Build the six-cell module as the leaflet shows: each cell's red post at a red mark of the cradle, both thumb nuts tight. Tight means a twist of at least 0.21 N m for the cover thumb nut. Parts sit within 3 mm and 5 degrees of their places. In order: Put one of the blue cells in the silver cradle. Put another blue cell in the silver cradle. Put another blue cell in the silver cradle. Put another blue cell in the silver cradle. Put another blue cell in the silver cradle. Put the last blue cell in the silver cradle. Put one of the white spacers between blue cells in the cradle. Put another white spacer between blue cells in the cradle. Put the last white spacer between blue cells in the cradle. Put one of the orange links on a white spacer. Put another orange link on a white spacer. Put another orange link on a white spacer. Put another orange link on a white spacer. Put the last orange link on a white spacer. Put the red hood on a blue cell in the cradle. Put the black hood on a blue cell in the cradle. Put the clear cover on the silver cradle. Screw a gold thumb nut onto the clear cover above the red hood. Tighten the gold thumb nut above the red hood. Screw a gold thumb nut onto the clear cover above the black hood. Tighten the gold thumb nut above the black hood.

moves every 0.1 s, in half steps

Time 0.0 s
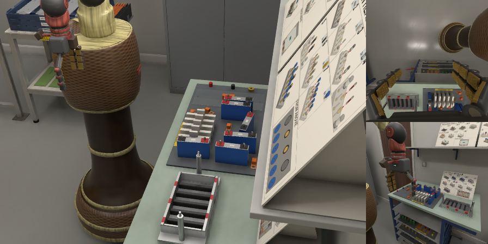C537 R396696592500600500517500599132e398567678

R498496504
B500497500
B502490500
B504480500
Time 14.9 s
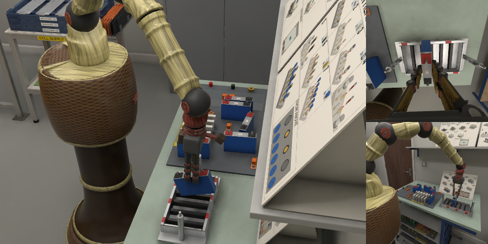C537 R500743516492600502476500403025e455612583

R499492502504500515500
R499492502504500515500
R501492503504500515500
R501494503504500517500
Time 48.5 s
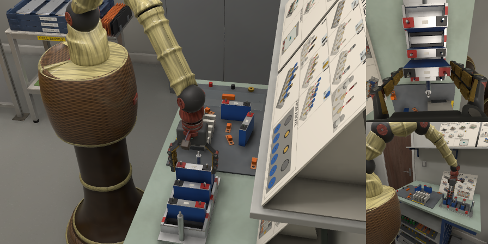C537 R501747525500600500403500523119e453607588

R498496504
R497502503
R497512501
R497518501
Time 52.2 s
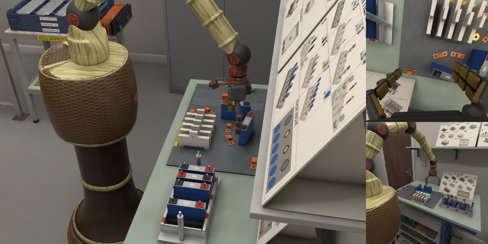C537 R543744586499600499505501600132e474602619

R574496606501568498500
R555496583501552498500
R536498557501536498500
R517504527503518499500
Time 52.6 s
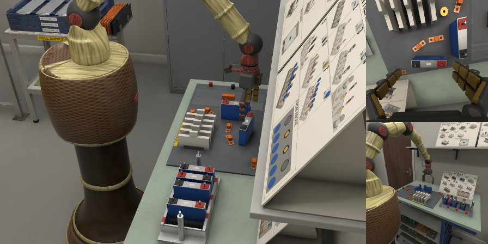C537 R554744601500600499539501592132e480604628

R505510509503506499500
R498514499
R496514498
hold
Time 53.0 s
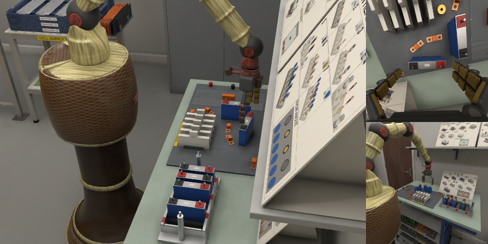C537 R554747601500600500540500592132e482606628

hold
R499496502
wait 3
R498496499
hold
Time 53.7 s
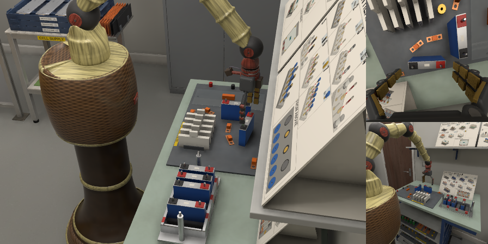C537 R555747601500600500540500592132e482606628

hold
hold
R496506500
R495518502
R495538502
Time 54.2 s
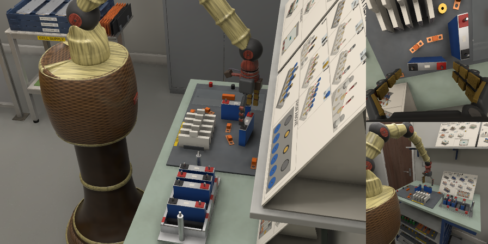C537 R554750601500600500540500592132e482608628

R497550501
R497548501
R497530501
R497510501
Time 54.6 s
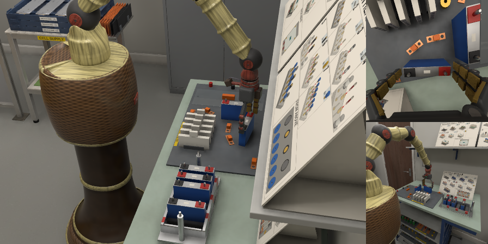C537 R554759601500600500540500592132e485614627

hold
hold
R497496501500498500477
R497498501
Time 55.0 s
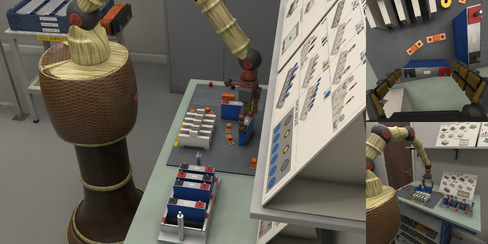C537 R554759602500600500539500592132e485614627

hold
hold
hold
hold
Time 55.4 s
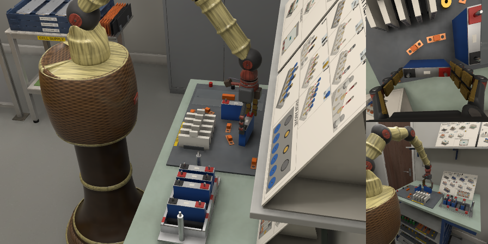C537 R554759602500600500539500592120e485614627

hold
hold
hold
hold
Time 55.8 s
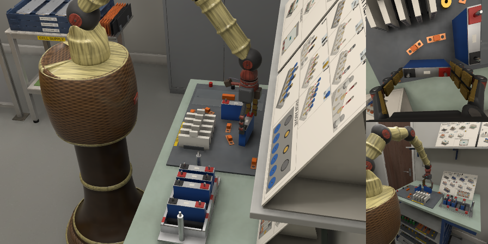C537 R554759602500600500539500592119e485614627

R498486499
R498470499
R495432491499496497500
R488396482499490497500
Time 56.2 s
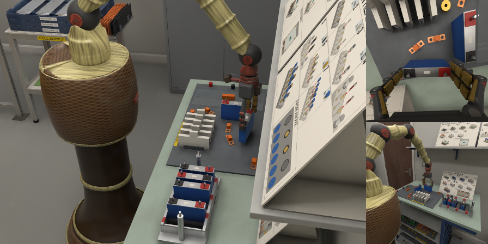C537 R553751600500600500537500593119e483610627

R475376463500480500500
R462378442501470503500
R453394418502460501500
R446414404500454500500
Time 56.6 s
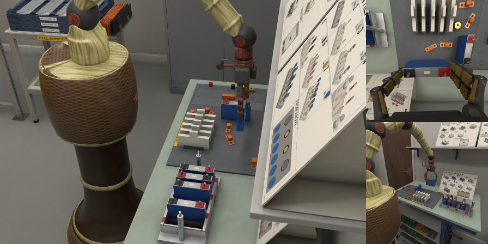C537 R545729588501600500514499599119e472596625

R439442395499448502500
R434466391499444502500
R430486386499442502500
R430492385498440499500
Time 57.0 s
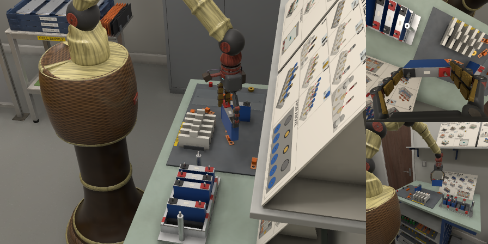C537 R532724565500600501474499596119e463592615

R428492386498440499500
R428492386498440499500
R428492386497440501500
R430494386497440501500
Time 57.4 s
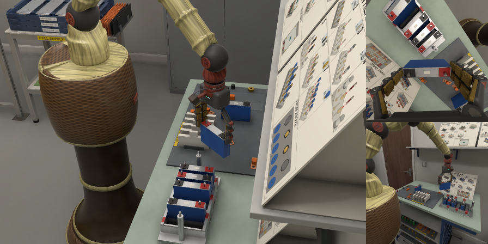C537 R518724541500600501435500576119e457594603

R430494386498442499500
R430494386498442499500
R431494389498442499500
R435498395497444501500
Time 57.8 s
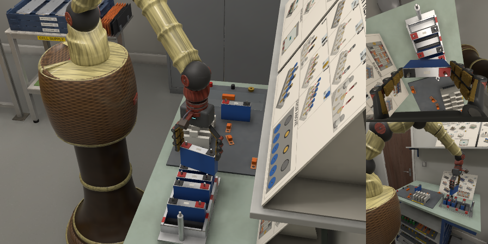C537 R504724517500600501409500542119e451599591

R445514415497456501500
R461534439498468499500
R479556469498482499500
R491570490
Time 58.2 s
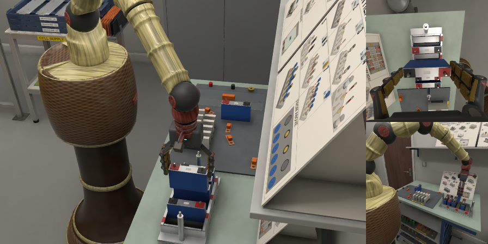C537 R497734505500600501403500523119e448607582

R497574501
R498562504
R498538504
R497516503
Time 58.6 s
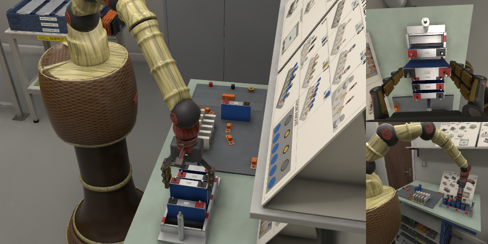C537 R497746505500600500403500523119e450615578

hold
R498494504
hold
hold
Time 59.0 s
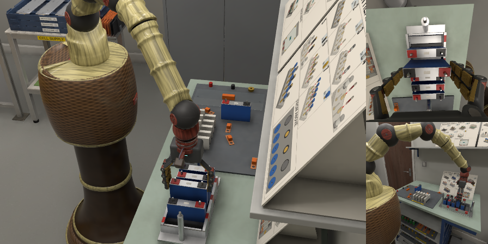C537 R497747505500600500403500523119e450616578

hold
hold
R498492505
hold
R498490505
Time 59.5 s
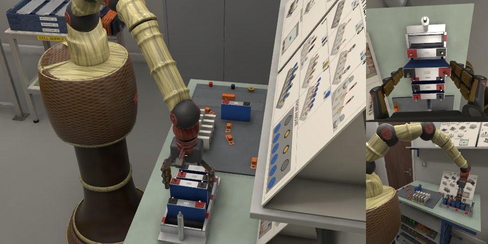C537 R497747506500600500403500523119e450616578

hold
hold
hold
R497498501500498500500
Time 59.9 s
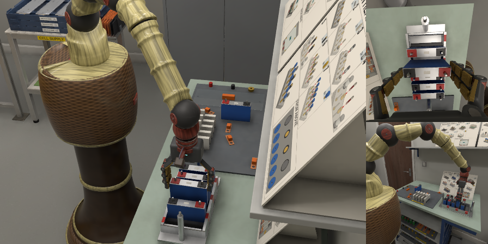C537 R497747506500600500403500523119e450616578

R498502499
R497512501
R497520501
R497528503
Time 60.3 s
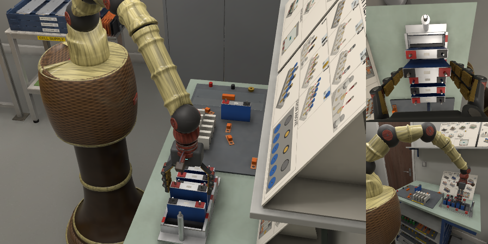C537 R497751505500600500403500522119e451618577

R498528504
R498524504
R498522504
R499516502
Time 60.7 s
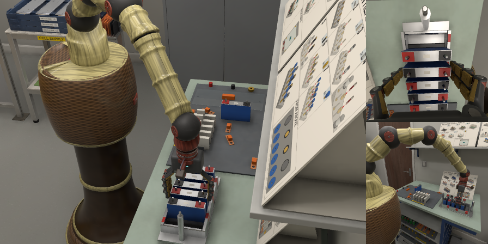C537 R497758505500600500403500522119e452623576

R499508502
hold
hold
R499502502500500500512
hold
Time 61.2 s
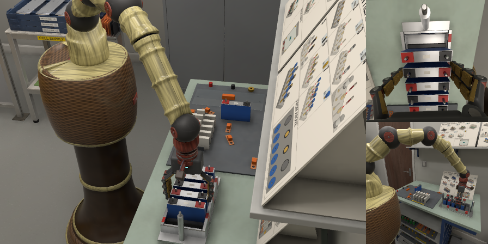C537 R497758505501600500403501522119e452624575

hold
hold
hold
hold
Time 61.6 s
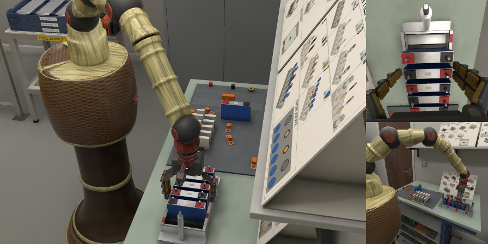C537 R497759505500600500403500522132e452624575

hold
hold
hold
hold
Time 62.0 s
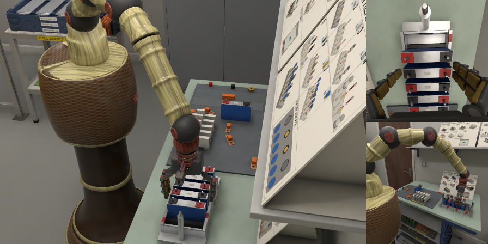C537 R497759505500600500403500522131e452624575

R498482504
R498464505
R503432514
R509414530
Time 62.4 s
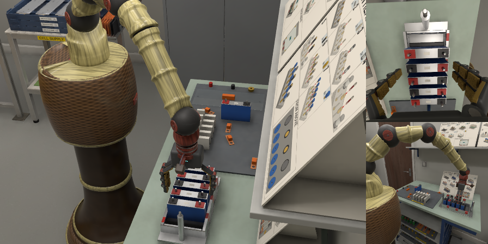C537 R497750507501600500403501522131e451619577

R523426562
R535458596
R545486622
R551492629
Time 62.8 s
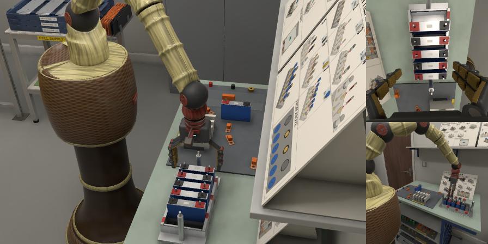C537 R505743527500600499403501522131e453607588

R551496633
R549496633
R548496635502500501500
R548496635
